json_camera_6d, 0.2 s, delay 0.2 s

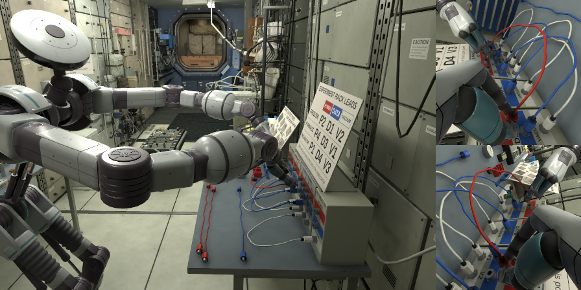R 270 137 1116, 65 73 22, 4 -32 95, 4, tips 23 41 154, 24 75 156, 9 56 79. L 280 52 1368, 65 73 22, 4 -32 94, 4, tips 22 -41 153, 24 -75 156, 9 -56 79. Base. Camera 653, -1 -95 -32
{"right": {"position": [0.270, 0.137, 1.116], "rotation": [-0.757, 0.611, 0.232, 0.035, -0.317, 0.948], "gripper": 0.004, "thumb": [0.023, 0.041, 0.154], "index": [0.024, 0.075, 0.156], "middle": [0.009, 0.056, 0.079]}, "left": {"position": [0.280, 0.052, 1.368], "rotation": [-0.758, 0.606, 0.241, 0.040, -0.325, 0.945], "gripper": 0.004, "thumb": [0.022, -0.041, 0.153], "index": [0.024, -0.075, 0.156], "middle": [0.009, -0.056, 0.079]}, "base": [0.000, 0.000, 0.000]}

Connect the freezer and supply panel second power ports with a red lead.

{"right": {"position": [0.280, 0.135, 1.116], "rotation": [-0.763, 0.604, 0.232, 0.035, -0.319, 0.947], "gripper": 0.000, "thumb": [0.024, 0.055, 0.150], "index": [0.026, 0.062, 0.152], "middle": [0.009, 0.056, 0.078]}, "left": {"position": [0.290, 0.051, 1.367], "rotation": [-0.768, 0.596, 0.235, 0.040, -0.321, 0.946], "gripper": 0.000, "thumb": [0.024, -0.055, 0.149], "index": [0.026, -0.062, 0.152], "middle": [0.009, -0.056, 0.078]}, "base": [0.000, 0.000, 0.000]}
